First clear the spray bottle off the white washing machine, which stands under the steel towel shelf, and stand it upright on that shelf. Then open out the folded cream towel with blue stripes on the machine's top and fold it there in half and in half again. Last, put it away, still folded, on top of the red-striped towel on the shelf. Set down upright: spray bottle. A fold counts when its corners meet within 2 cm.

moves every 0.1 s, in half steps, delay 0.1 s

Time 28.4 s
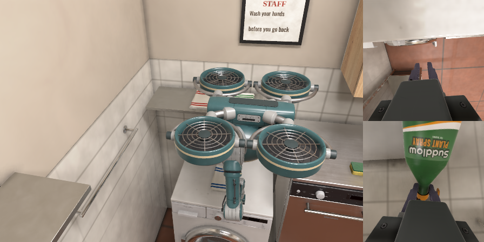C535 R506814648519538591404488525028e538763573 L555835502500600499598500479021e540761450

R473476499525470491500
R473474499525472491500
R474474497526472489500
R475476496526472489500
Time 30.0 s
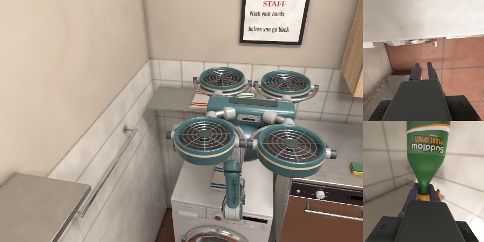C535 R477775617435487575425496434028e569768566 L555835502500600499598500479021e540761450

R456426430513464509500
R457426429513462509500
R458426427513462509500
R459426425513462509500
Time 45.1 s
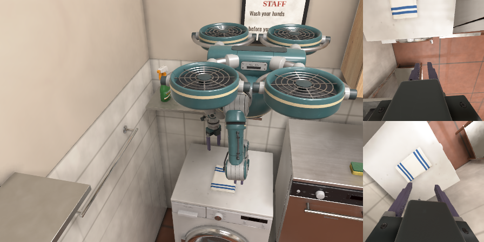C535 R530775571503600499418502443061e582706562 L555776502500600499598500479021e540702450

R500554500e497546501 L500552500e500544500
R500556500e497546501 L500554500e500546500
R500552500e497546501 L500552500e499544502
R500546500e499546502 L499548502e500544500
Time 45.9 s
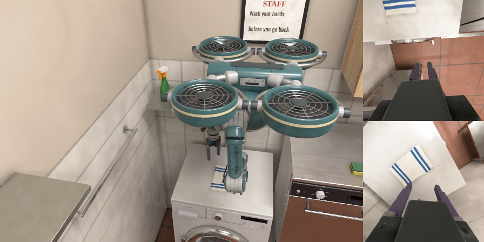C535 R530793571503600499418502443061e582721562 L555794502500600500598500479021e540718451

R500544500e498546499 L500546500e499544497
R500542500e500546500 L500544500e499544497
R500546500e500546500 L500546500e501544498
R500544500e500546500 L500544500e499544497
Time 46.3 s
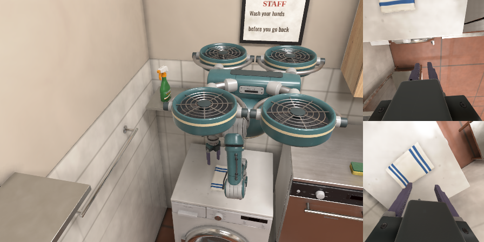C535 R530803571503600499418502443061e582733562 L555804502500600500598500479021e540729451

R500546500e498546499 L500544500e498544499
R500544500e500546500 L500542500e499544497
R500544500e500544500 L500544500e501544498
R500544500e500544500 L500544500e501544498
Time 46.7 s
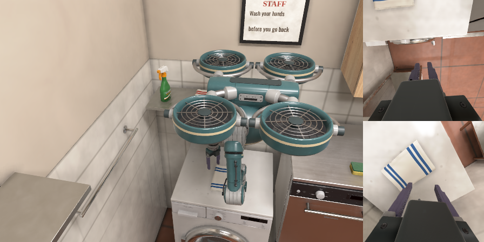C535 R530811571503600499418502443061e582739562 L555812502500600500598500479021e540736451

R500544500e500544500 L500544500e498544499
R500546500e500546500 L500546500e498544499
R500544500e500546500 L500546500e498544499
R500544500e500546500 L500544500e501544498
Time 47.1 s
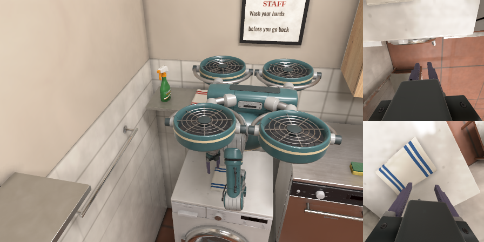C535 R530821571503600499418502443061e582751562 L555822502500600499598500479021e540747451

R500544500e500546500 L501544503e501544498
R500546500e500546500 L500544500e501544498
R500542500e500544500 L500542500e499544497
R500532500e501544498 L500534500e498542495
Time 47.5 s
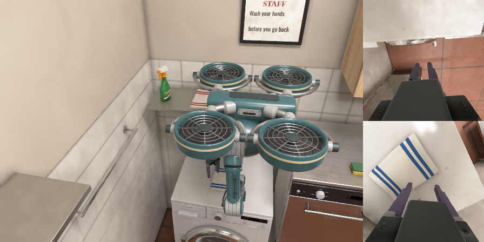C535 R530829571503600499418502443061e582757562 L555830502500600500598500479021e541754451

R500522500e501534498 L500522500e497532496
R500512500e501518498 L500512500e499518497
hold
hold
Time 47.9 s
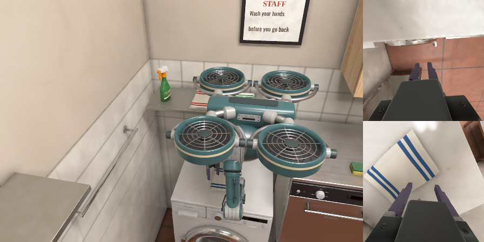C535 R530833571503600499418502443061e582764562 L555834502500600500598500479021e540761450

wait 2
R518506510500506500504
R536510522499512502514
R560516535501522503500
R573520542503528504517
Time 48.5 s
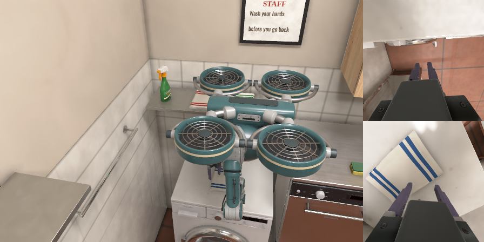C535 R535834574503600499415502448067e588762563 L555834502500600499598500479021e540761450

R572528539501526503500e550476500
R555530532501520503500e532482499
R531532519
R514532508502504501500
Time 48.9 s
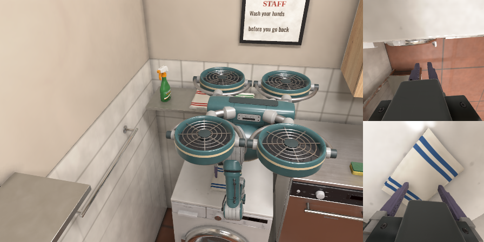C535 R547839582500600499407500463080e595759563 L555834502500600499598500479021e540761450

R504528502
R500520500
R500510500
R498504499
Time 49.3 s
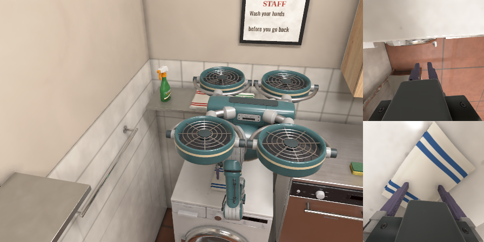C535 R548844582500600500407500463080e595759564 L555834502500600499598500479021e540761450

hold
hold
R500500500
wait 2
R500504500
R500506500
R500506500
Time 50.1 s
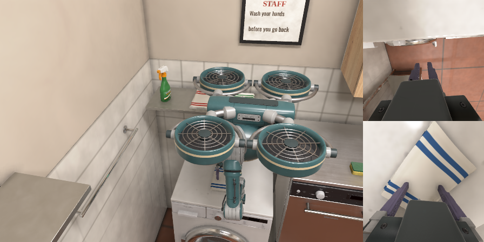C535 R548845582500600500407500463080e594759564 L555834502500600499598500479021e540761450

R500506500
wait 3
R500506500
R500508500
R500508500
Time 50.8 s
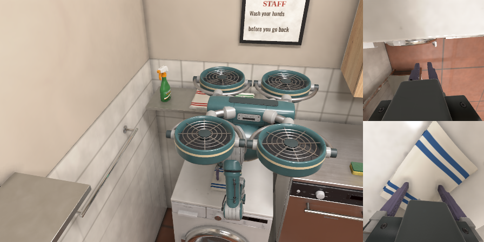C535 R548846582500600500407500463080e594760564 L555834502500600499598500479021e540761450

R500510500
hold
R500510500
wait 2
R501506498
R502502492
R504504475500494500500
R507504458498490499500
R510504448498488499500
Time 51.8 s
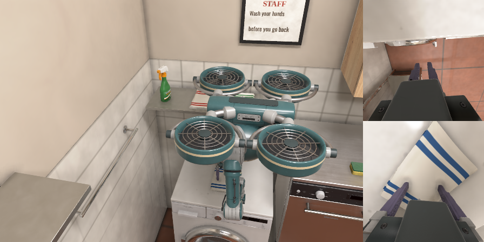C535 R549845580500600500408500461080e595759563 L555834502500600499598500479021e540761450

R511504447498486499500e508486473
R514504446500486500500e508486473
R511504447500486500500e510488485
R511504456498490499500e512492500
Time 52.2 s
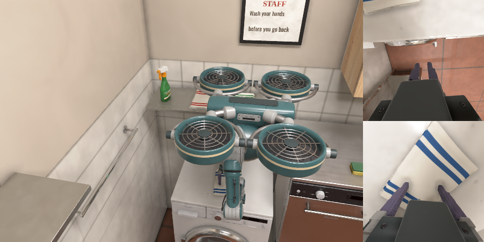C535 R550845571500600500411500454080e596757559 L555834502500600499598500479021e540761450

R509500466498492499500e511496506
R506482481e513490500
R505462496500500500490e518486496
R507458515500512500490e519484494
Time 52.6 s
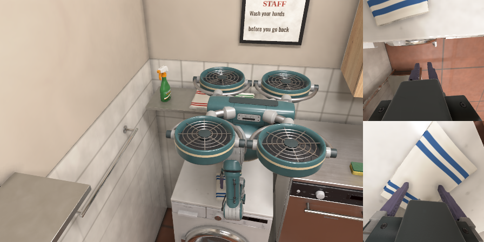C535 R552844565500600500414500449080e599755559 L555834502500600499598500479021e540761450

R512468532500524500475e515488497 L500500504
R517482544500534500500e512490500 L501502523502498501500
R519492549500538500466e505494503 L504504550502494501500
R521498550500540500500e503498504 L508506582501490498500
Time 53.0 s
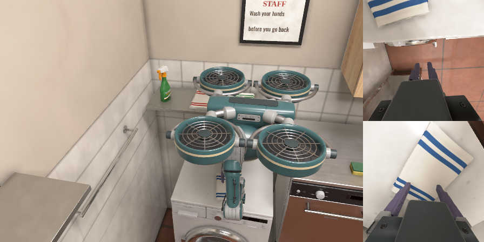C535 R554837570500600500408500461069e602752558 L555834503500600500598500479021e541761452

R520498552500540500467e503500504 L510506606501486498500
R520498552500540500500e500502504 L510508619500486500500
R520498552500538500479 L511506618500486500500
R514498542500532500500 L507504600500488500500
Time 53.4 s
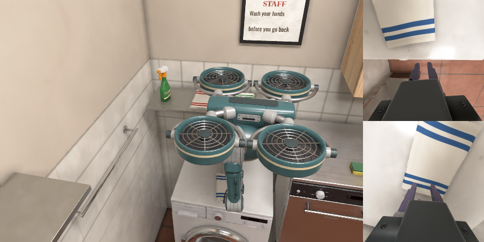C535 R558837581500600499400500492028e603752559 L557836526500600500599500488021e546768475

R511498531501522498500 L505502574502490501500
R506500515501512498500 L504502539
L501502514
hold
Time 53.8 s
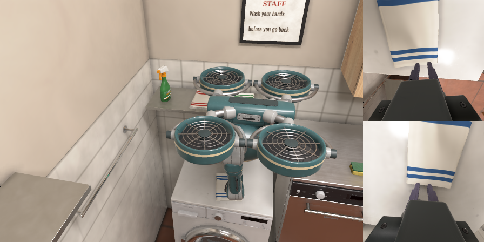C535 R560837587500600500400500505020e602753560 L558836538500600500600500494021e548768484

R500500500 L498500499501500498500
hold
hold
hold
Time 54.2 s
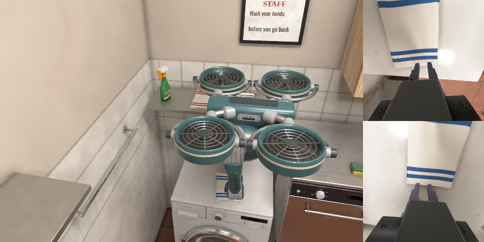C535 R560837587501600500400501505020e602753560 L558836538500600501600500494021e548768484

hold
hold
R501502498
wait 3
R514508499500502500500 L516516495500504500500
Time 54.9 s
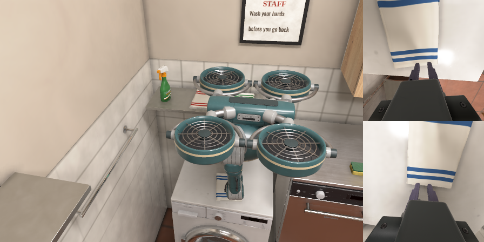C535 R560837586501600500400501505020e602753560 L558836538500600501600500494021e548768484

R527518497500506500500 L530530491500508500500
R537528495500506500500 L532538492
R533532498500506500500 L518536496500504500500
R523530499500504500500 L507530499
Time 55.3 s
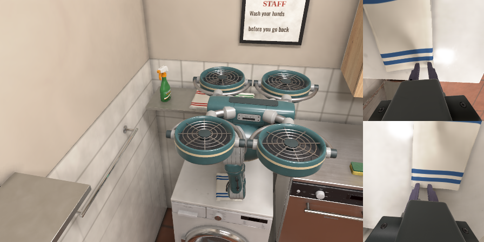C535 R565841586501600500400501508020e604751560 L562842537500600500600500490021e550768484

R510524499 L502520501
R501518498e490508497 L498510499
R500514500
hold
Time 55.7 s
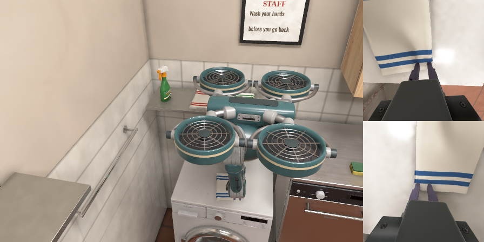C535 R568845586500600500400500510020e603752560 L563845537500600500599500489021e550767486

R500506500
R500506500500500500490 L500504500500500500490
R500506500500500500490 L500504500500500500490
R500506500500500500490 L498504499500500500490
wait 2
